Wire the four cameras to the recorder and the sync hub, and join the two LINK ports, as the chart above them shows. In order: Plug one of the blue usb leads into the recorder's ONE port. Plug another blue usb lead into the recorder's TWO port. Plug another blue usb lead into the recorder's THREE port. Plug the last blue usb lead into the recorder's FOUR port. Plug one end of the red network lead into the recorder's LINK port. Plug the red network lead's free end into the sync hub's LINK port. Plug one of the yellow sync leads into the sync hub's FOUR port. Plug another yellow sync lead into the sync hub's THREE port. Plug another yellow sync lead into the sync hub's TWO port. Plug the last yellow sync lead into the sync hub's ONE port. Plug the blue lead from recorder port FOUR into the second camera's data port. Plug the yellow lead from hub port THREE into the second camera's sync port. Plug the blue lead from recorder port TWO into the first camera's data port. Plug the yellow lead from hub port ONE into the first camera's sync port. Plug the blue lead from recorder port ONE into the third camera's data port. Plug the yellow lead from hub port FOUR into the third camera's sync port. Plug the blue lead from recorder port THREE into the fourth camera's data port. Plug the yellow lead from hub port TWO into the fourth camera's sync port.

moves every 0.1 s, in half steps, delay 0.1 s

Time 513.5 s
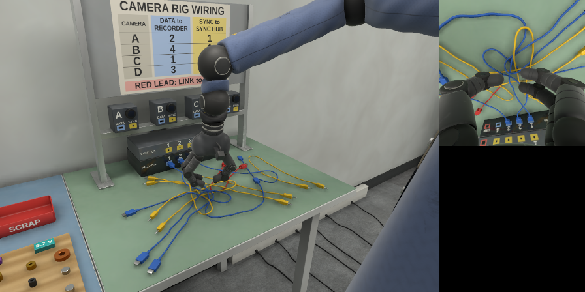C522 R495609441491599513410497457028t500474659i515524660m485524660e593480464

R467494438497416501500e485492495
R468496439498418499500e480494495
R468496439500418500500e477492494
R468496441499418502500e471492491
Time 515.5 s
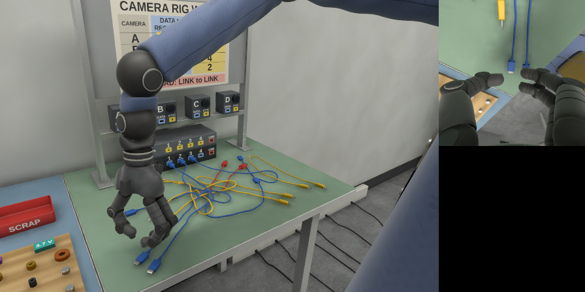C522 R461609380498599485591496459028t500474659i515524660m485524660e544469441

hold
hold
hold
R500518504
R501538512500502500500
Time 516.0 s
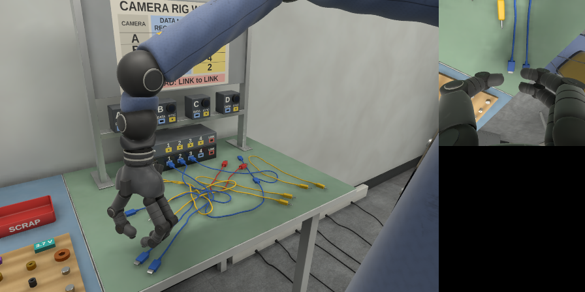C522 R461610380498599485591496459028t500474659i515524660m485524660e543470441

R502550510500504500500
R502548505
R500538500
R498526499
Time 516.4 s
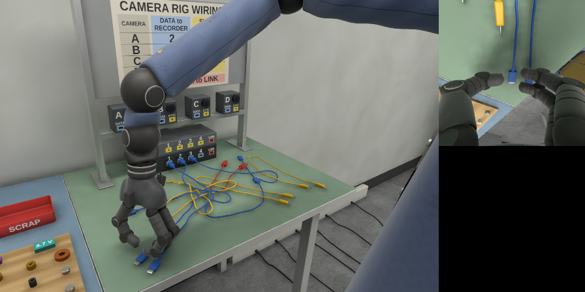C522 R462620383498599485591496458028t500474659i515524660m485524660e543478442

R499512497
hold
hold
hold
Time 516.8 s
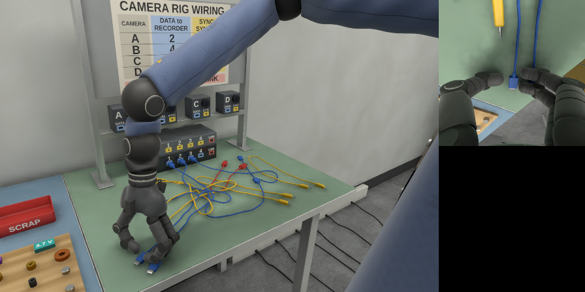C522 R461623383497599485591496458027t500474659i515524660m485523660e542479442

hold
Rm500501501
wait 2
Rt500505500i500495501m500496501
R500500496
Rt500505500i500495500m500495500
Rt500503500i500495500m500495500
Rt500503500i500495500m500495500
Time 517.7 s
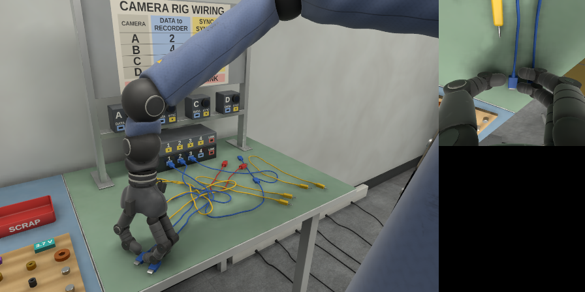C522 R462623382497599485591496458017t500479659i515519660m485519660e542479442

Rt500503500i500495500m500495500
Rt500500499i500495500m500501500
Rt500499500i500495500m500501500
Ri500495500
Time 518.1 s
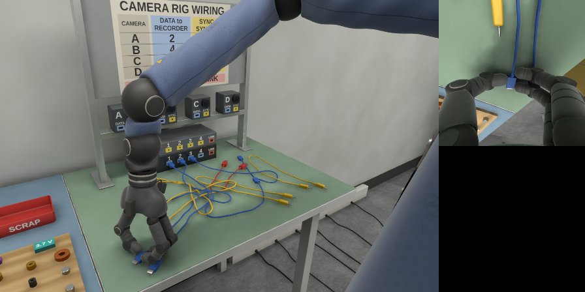C522 R462623382497599485591496458012t500481659i515513660m485516660e542479442

Rt500499500i500495500
Rt500501500i500499500m500499500
Rt500505498i500498499m500497499
hold
